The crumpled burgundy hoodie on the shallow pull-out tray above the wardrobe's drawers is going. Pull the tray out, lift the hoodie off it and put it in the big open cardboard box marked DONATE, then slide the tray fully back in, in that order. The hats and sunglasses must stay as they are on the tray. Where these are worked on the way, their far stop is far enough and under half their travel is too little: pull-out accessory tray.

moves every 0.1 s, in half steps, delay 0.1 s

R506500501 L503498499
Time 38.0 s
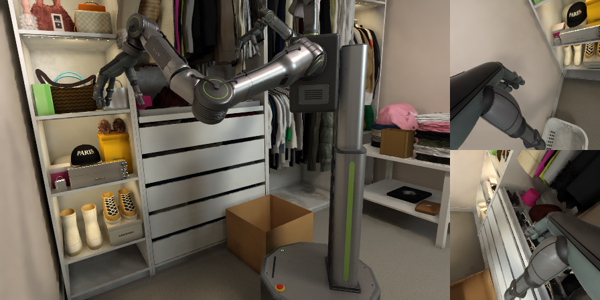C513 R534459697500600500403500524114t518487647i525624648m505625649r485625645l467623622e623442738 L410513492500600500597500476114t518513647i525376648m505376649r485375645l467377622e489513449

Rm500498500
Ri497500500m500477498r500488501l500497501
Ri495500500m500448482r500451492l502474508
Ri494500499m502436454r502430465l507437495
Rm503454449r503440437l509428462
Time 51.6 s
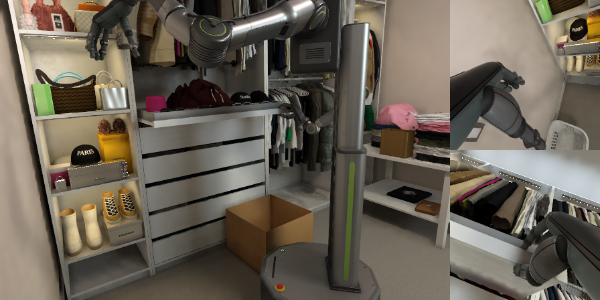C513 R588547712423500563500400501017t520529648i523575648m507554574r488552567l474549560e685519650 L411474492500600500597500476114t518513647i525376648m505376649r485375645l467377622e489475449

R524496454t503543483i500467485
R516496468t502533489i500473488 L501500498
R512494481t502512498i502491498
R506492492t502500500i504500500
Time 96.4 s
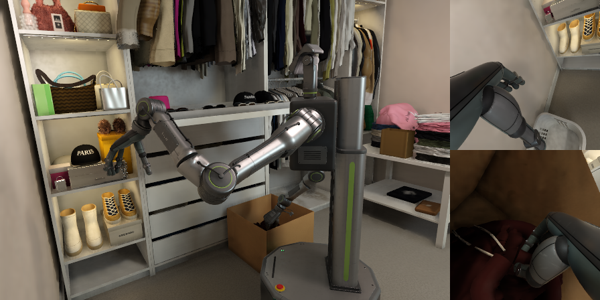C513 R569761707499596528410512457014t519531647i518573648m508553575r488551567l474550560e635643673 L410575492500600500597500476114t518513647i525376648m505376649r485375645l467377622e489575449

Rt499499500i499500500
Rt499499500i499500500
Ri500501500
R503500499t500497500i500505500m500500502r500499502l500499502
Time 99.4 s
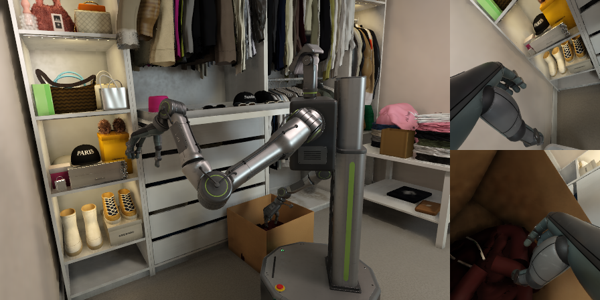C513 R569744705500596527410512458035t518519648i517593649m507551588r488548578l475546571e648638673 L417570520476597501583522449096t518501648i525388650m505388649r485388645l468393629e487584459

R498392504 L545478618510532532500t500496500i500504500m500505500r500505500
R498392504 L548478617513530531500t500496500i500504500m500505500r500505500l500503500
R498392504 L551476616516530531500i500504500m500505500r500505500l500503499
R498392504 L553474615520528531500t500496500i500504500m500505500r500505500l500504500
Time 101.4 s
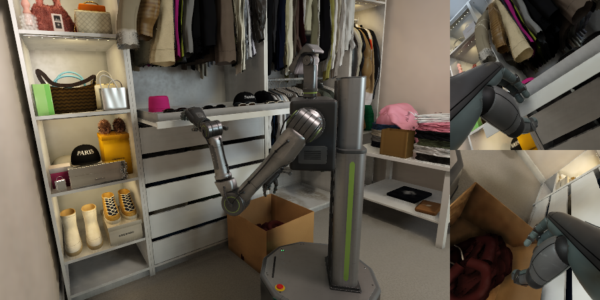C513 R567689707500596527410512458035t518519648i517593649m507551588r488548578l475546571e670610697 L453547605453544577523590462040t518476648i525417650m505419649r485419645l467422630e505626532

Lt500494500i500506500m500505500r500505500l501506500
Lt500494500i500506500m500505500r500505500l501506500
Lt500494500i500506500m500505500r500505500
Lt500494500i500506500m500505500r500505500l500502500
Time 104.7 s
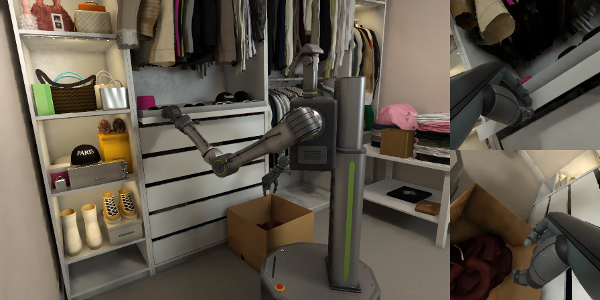C513 R567689707500596527410512458035t518519648i517593649m507551588r488548578l475546571e670610697 L414548669454544577523590462005t518455648i525433649m505433649r485432645l467431630e494593569

L465496554
L471498544
L479496532
L485496521
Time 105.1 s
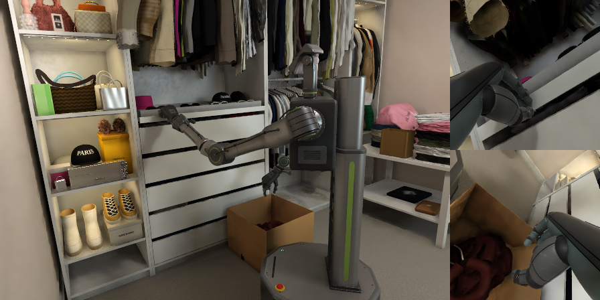C513 R567689707500596527410512458035t518519648i517593649m507551588r488548578l475546571e670610697 L407548680454544577523590462005t518455648i525432650m505434649r485432645l467431630e491581574

L491496513i500499501
hold
Li501498501
Li501496501
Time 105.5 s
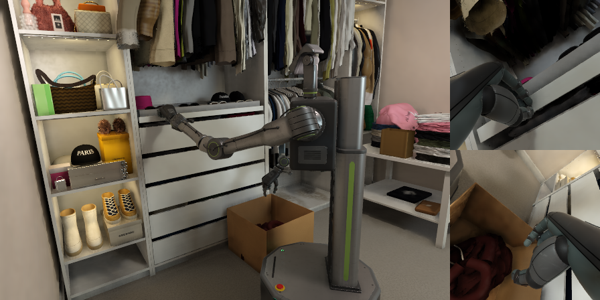C513 R568689707500596527410512458035t518519648i517593649m507551588r488548578l475546571e670610697 L405547683453544577522590463003t518455648i525435649m505434649r485432645l467431630e489576575

L500502500
hold
Li500495501
hold
L505502494t500503500i500491501m500497500r500498500l500497500
L513500480t500506500i500487501m500492500r500494500l500493500
L522500462t500509500i500483501m500489500r500491500l500492500
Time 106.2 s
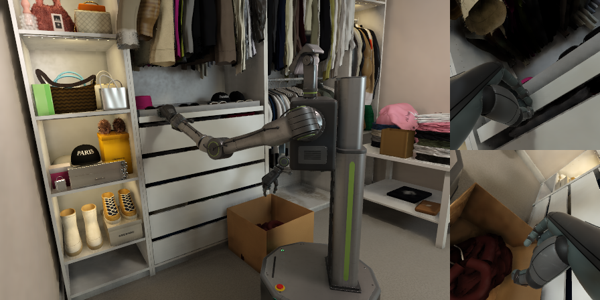C513 R567689707500596527410512458035t518519648i517593649m507551588r488548578l475546571e670610697 L405547683453544577522590463004t518456648i525434649m505433649r485432645l467430630e489576575

L532496442t500511500i499483500m500489500r500489500l500491500
L538496425t500512499i500492499m500490500r500489500l500489500
L545496413t500512500i500495500m500490500r500489500l500488500
L546498411t500511500i500495500m500489500r500489500l500488500
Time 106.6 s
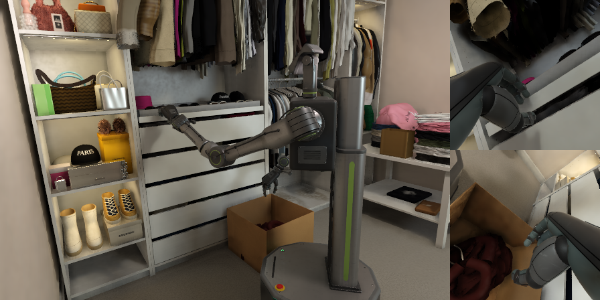C513 R567689707500596527410512458035t518519648i517593649m507551588r488548578l475546571e670610697 L409547675453544576523590463033t518468648i525414649m505420649r485420645l467419630e492587572

L544498415t500511500i500492500m500489500r500489500l500489500
L538498425501502498500t500508500i500493500m500492500r500492500l500492500
L531498440
L522498457
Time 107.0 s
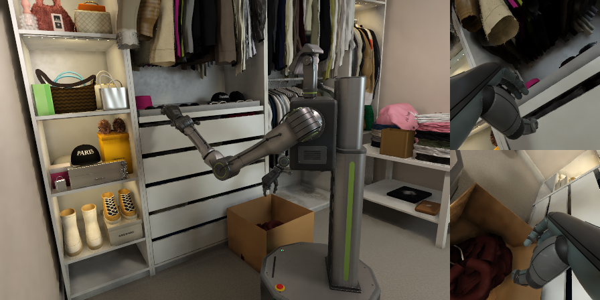C513 R567689707500596527410512458035t518519648i517593649m507551588r488548578l475546571e670610697 L416547661453544577523590463056t518481648i525407649m505407649r485407645l467404630e496599566

L513498475t500501500
hold
hold
hold
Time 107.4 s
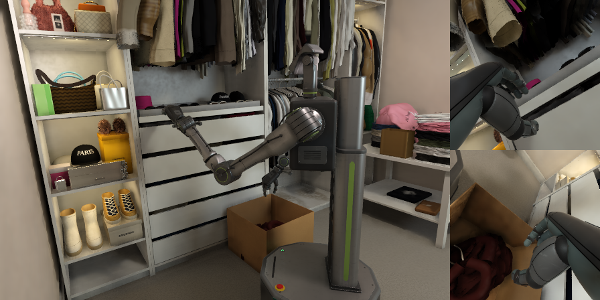C513 R567689707500596527410512458035t518519648i517593649m507551588r488548578l475546571e670610697 L419548656453544577523590463059t518483648i525406649m505406649r485405645l467403630e497603564

hold
hold
hold
hold
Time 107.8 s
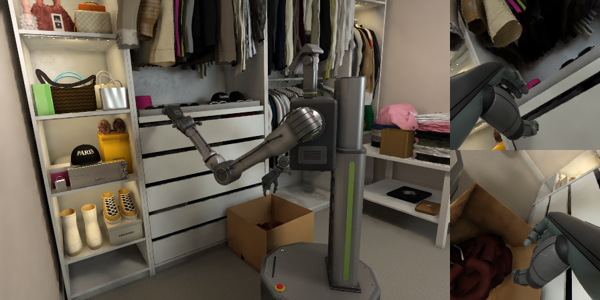C513 R567689707500596527410512458035t518519648i517593649m507551588r488548578l475546571e670610697 L419548656454544577523590463060t518483648i525406649m505406649r485405645l467403630e497602563

hold
hold
hold
hold
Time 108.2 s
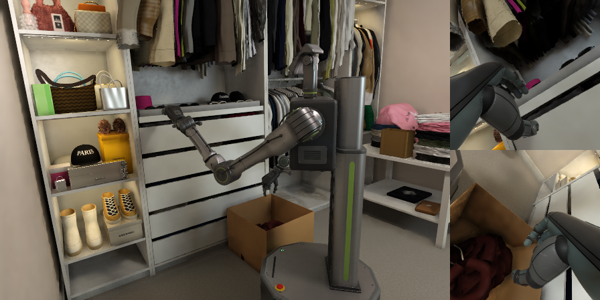C513 R567689707500596527410512458035t518519648i517593649m507551588r488548578l475546571e670610697 L419548656454544577523590463060t518483648i525406649m505406649r485405645l467403630e497602563

done
